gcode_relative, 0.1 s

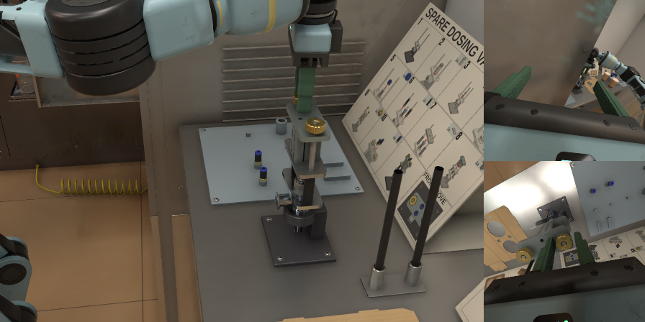R 571 -382 239, 0 -1 -100, 36 93 -1, 34. L 332 212 547, 70 -70 -14, -70 -71 7, 110. Base. Camera 210 -1063 646, 30 77 -56, 93 -35 2

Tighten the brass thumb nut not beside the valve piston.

T1 G91 G1 X0.0 Y0.0 Z0.0 A0.0 B0.0 C0.0 S3.0
